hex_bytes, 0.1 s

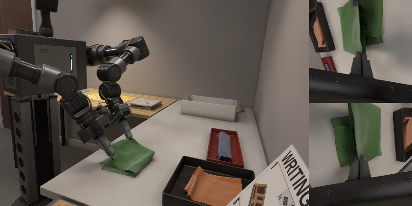R -141 331 670, 61 79 -10, 74 -61 -30, 3. L -88 313 781, 46 77 -43, -45 63 63, 2. Base. Camera 1161, 1 22 98, 100 -5 0

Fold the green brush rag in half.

8077CC808810804804FFF8168318067EE8087FBFFC800800800
